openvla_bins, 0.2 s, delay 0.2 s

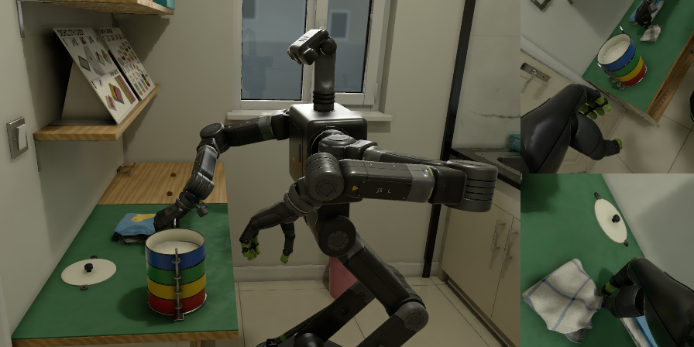R -303 225 1445, -12 86 50, -91 10 -39, 0, tips 14 42 124, 21 50 126, 6 45 63, -10 43 56, -22 41 51. L 21 170 950, -4 95 31, 92 15 -35, 50, tips 15 -15 125, 21 -79 126, 4 -80 125, -13 -79 122, -27 -82 109. Base. Camera 700, 3 -95 -31

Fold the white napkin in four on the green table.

125 128 130 131 115 125 0 128 128 128 128 128 128 128 128 128 128 128 128 128 128 128 128 128 128 128 128 128 133 128 128 128 128 128 128 128 128 128 128 128 128 128 128 128 128 128 128
